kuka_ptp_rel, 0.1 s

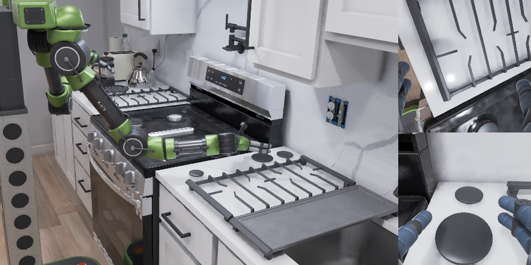R joints 24 28 68 70 -69 18, 798 -379 62, 96 0 -27, 3 -99 11, 82, tips 0 -50 145, 12 49 146, -12 49 147. L joints 64 21 121 59 -101 124, 421 599 181, 43 15 -89, 86 -37 35, 126, tips 0 75 145, 12 -74 147, -12 -74 147. Torso joints 620. Base. Camera -271 -1754 725, 46 82 -34, 88 -48 3

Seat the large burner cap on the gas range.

R: PTP_REL {A1 -0.03, A2 0.26, A3 -1.28, A4 0.28, A5 0.63, A6 -1.16}
R: GRIP(81.1)
